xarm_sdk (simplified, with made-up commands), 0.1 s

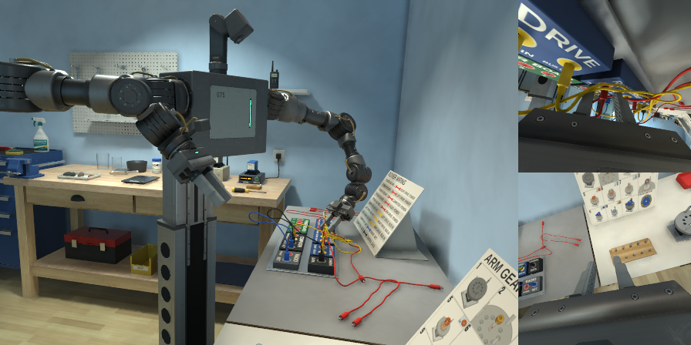R 468 -363 331, 65 30 -70, 42 -91 1, 32. L 289 388 56, -20 -74 -64, 97 -26 0, 32. Base. Camera 1018 -875 513, -65 74 -16, 75 66 3
right.set_servo_cartesian([468.0, -363.2, 330.9, 179.4, -45.3, 25.4])
right.set_gripper_position(251)
left.set_servo_cartesian([288.5, 388.2, 55.6, -180.0, 49.9, 75.0])
left.set_gripper_position(249)
base.move(0.0, 0.0, 0.0)

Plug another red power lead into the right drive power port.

right.set_servo_cartesian([468.0, -363.1, 330.8, 179.4, -45.3, 25.4])
left.set_servo_cartesian([291.9, 402.3, 68.5, -180.0, 49.9, 75.0])
left.set_gripper_position(251)
